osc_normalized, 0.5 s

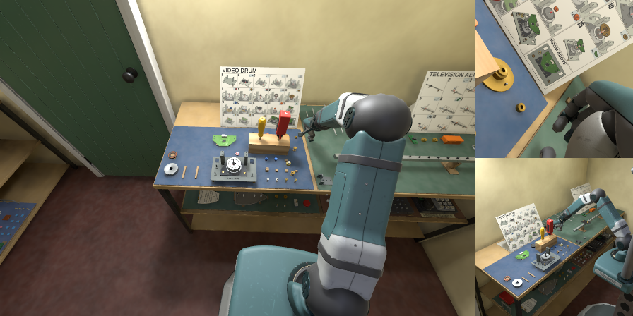R 707 -42 59, 5 -24 -97, 97 24 -1, 12, tips 17 27 107, 18 66 108, 6 43 74. Base. Head 10 53. Camera 13 186 729, 59 11 -80, 18 -98 0

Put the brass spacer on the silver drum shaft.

[0.208, 0.172, -0.196, -0.045, -0.039, 0.109, 0.75, 0.000, 0.000, 0.000, 0.000, 0.000, 0.000, 0.000, 0.000, 0.000, 0.000, 0.000, 0.000, 0.000, 0.000]
